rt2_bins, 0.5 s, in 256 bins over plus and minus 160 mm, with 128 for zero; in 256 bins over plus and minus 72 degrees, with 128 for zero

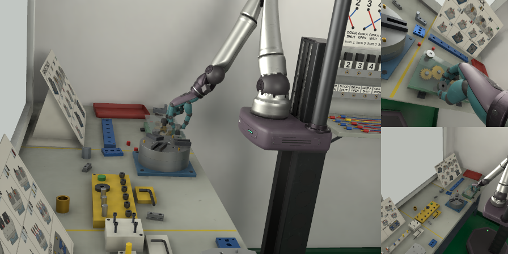R 363 -124 70, 0 1 -100, 97 -26 0, 21, tips 15 27 124, 23 63 125, 6 62 125, -10 43 56, -22 42 51. Base. Camera 806 1627 631, -26 -92 -30, -97 23 11

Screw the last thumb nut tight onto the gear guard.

0 129 128 128 128 128 60 239 128 128 128 128 128 128 128 129 128 128 128 128 128 128 128 128 128 128
